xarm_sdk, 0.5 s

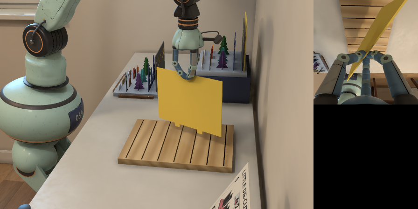R 507 -164 251, 0 1 -100, -50 -87 -1, 0, tips 0 -9 146, 5 4 146, -5 4 146. Base. Camera 629 -1349 712, -17 89 -43, 98 17 -3
arm.set_servo_cartesian([507.5, -163.8, 250.9, -179.6, 0.1, -29.7])
arm.set_gripper_position(0)
arm.move_thumb(0.0, -8.5, 146.4)
arm.move_index(4.8, 4.2, 145.8)
arm.move_middle(-5.1, 4.3, 145.7)
base.move(0.0, 0.0, 0.0)

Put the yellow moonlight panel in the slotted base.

arm.set_servo_cartesian([470.4, -146.1, 252.7, -179.7, 0.6, 3.3])
arm.set_gripper_position(180)
arm.move_thumb(0.0, 16.9, 129.7)
arm.move_index(-22.0, -13.1, 119.9)
arm.move_middle(23.3, -13.7, 120.2)
base.move(0.0, -0.1, 0.0)
